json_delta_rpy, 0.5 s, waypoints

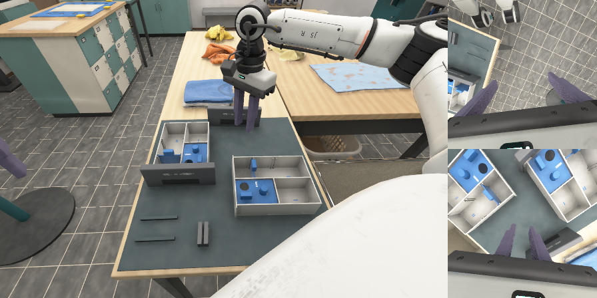R 483 -340 107, 0 0 -100, 98 20 0, 33. L 471 191 229, 0 0 -100, 0 100 0, 128. Base. Head -33 46. Camera 137 -44 468, 58 -38 -72, -55 -84 0

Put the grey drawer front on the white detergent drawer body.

{"right": {"position": {"x": 77.8, "y": -32.6, "z": 5.4}, "rotation": {"roll": -0.2, "pitch": -0.3, "yaw": -32.7}, "grip": 0.30}, "left": {"position": {"x": 0.1, "y": 0.2, "z": -0.1}}}
